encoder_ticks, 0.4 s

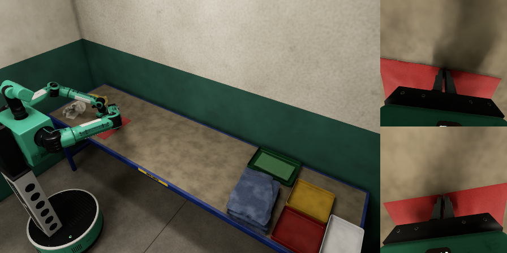R joints 85 17 -108 72 91 -70 -34, 675 -70 16, 0 0 -100, -100 0 0, 6. L joints 87 17 -112 72 94 -67 -35, 674 79 17, 0 0 -100, 100 0 0, 7. Torso joints 635. Base. Camera -437 -1599 1470, 64 44 -63, 56 -83 0
3011,2237,825,2863,3080,1249,1661,6,3042,2240,773,2873,3120,1282,1653,7,635,0,0,2048

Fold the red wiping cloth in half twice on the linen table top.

3039,2252,843,2892,3089,1219,1669,8,3068,2252,792,2897,3130,1251,1654,7,635,0,0,2048
